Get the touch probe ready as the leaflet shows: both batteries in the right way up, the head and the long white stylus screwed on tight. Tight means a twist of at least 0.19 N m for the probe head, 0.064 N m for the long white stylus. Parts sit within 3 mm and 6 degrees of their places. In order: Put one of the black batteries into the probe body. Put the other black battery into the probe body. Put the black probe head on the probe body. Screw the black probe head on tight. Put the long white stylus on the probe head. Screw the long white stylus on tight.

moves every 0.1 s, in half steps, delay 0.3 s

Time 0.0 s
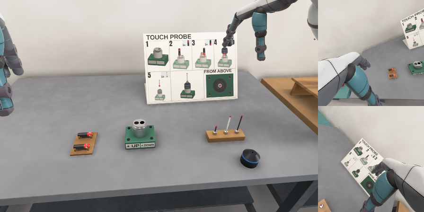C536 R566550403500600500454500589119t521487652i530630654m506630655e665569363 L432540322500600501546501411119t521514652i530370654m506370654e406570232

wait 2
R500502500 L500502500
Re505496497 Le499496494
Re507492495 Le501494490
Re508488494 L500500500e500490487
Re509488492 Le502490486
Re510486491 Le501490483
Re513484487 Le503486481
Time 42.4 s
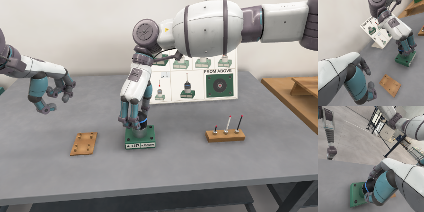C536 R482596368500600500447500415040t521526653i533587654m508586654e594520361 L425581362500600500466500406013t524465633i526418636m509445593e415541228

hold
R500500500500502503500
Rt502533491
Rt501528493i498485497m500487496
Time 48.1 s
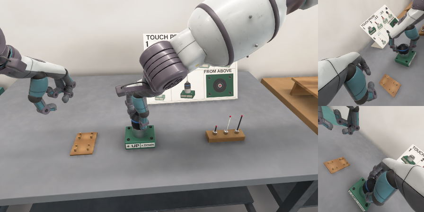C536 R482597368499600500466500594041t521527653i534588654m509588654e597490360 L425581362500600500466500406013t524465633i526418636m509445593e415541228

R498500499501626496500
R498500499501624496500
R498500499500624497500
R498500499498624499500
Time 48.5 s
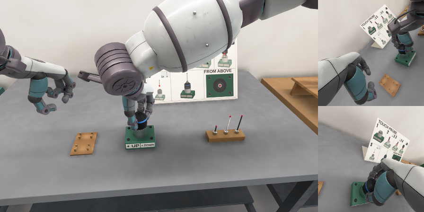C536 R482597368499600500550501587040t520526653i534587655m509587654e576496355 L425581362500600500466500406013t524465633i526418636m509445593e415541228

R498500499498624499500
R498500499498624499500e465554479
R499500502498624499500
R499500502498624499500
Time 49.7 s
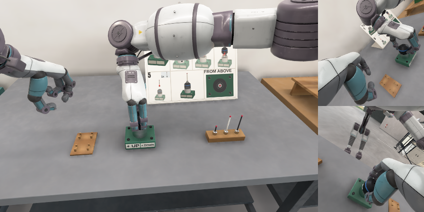C536 R482597368502600501499501400040t521526653i534587655m509587654e574523355 L425581362500600500466500406013t524465633i526418636m509445593e415541228

R500498500499566504500
R500498500499542504500
R500500500500520503500
hold
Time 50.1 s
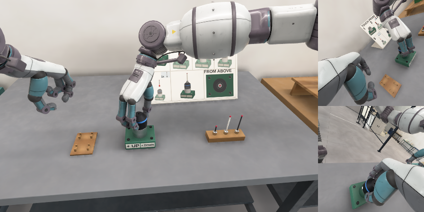C536 R482597368501600500434501425040t521526653i534587655m509587654e599521362 L425580362500600500466500406013t524465633i526418636m509445593e415541228

hold
Rt505530492i498485496m499487496
Rt502514497i499493498m500494498
Rt499500500i499500500m501500500
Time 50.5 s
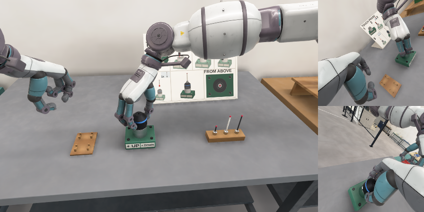C536 R482597368500600500425500434040t521526653i534587655m509587654e605520363 L425581362500600500466500406013t524465633i526418636m509445593e415541228

R500500500500498500500t500499500i500501500m500501500
R500498500500494500500m500501500
R500500500500488500500t500500499i500501500
R500500500500474500500t500499500i500501500m500502500
R500500500500458500500t500496500i500506500m500506500
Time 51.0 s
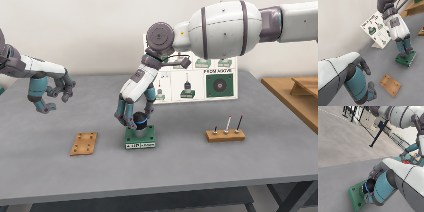C536 R482597368500600500425500434044t521524653i534588655m509588654e605520363 L425581362500600500466500406013t524465633i526418636m509445593e415541228

R500500500500436500500t500492500i499510499m500510499
R500500500500416500500i499509500m500509500
R497502500501398498500t500496500i500504500m500504500
R497502500503384497500t501500500
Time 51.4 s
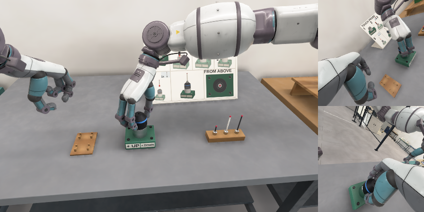C536 R482597368499600500438500422048t521523653i534591655m509591654e601522363 L425580362500600500466500406013t524465633i526418636m509445593e415541228

R497500497503378497500t500501500i500499500
R497498497501376496500
R498498499504376495500
R500498500504376495500e429464464
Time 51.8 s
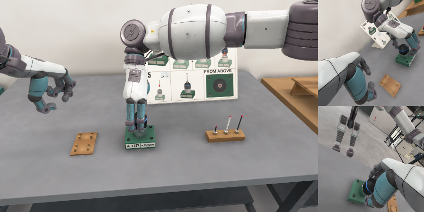C536 R482597368498600500501500400063t521516653i534599655m509599654e580524357 L425581362500600500466500406013t524465633i526418636m509445593e415541228

R500498500505378497500e458454478
R500498500505378497500e479438488
R500494500504376498500e497420497
R501498498504376498500e515420507
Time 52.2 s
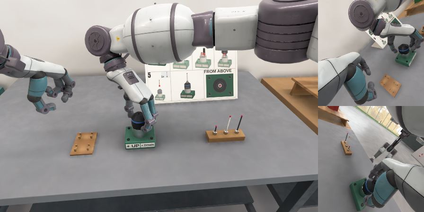C536 R482597368498600498577500436061t521517653i534599655m509599654e560520348 L425581362500600500466500406013t524465633i526418636m509445593e415541228

R503500500503376500500e534428515
R502498501503376500500e555442525
R502496504503376500500e571448530
R503504500500378500500e581456534
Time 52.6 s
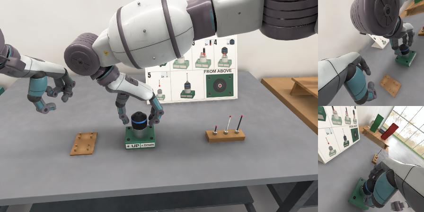C536 R482597368500600499598500518061t521517653i534599655m509599654e559507347 L425581362500600500466500406013t524465633i526418636m509445593e415541228

R500498500500378503500e597460537
R501498498500376503500e610472540
R501500498500376503500e617480538
R503500500499378502500e618482530
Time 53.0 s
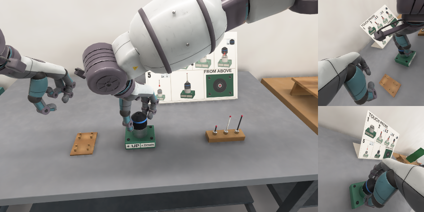C536 R482597368501600500550500587061t521517653i534599655m509599654e572496353 L425581362500600500466500406013t524465633i526418636m509445593e415541228

R502492501499390504500e604484522
R503496500499408504500e584490515
R504504498497432503500e559500510
R499496502497452503500e540496505
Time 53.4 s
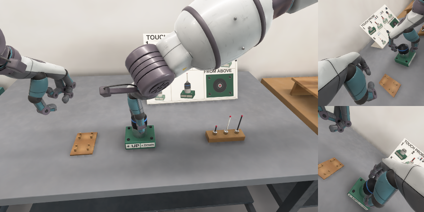C536 R482597368502600501467500594061t521517653i534599655m509599654e593491359 L425581362500600500466500406013t524465633i526418636m509445593e415541228

R499496502497474503500e522496502
Re510504503
hold
R499496502
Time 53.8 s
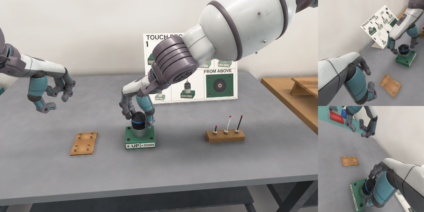C536 R482596368501600501424500565061t521517653i534599655m509599654e604489361 L425580363500600501466501406013t524465633i526418636m509445593e415540228

hold
hold
R501504498
hold
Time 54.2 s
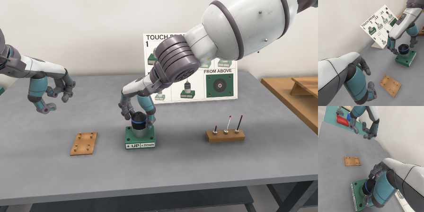C536 R482596368500600501422500562061t521517653i534599655m509599654e606489361 L425580362500600500466500406013t524465633i526418636m509445593e415541228

hold
hold
Rt500502500i500498500m500499500
Rt500505500i500495500m500495500
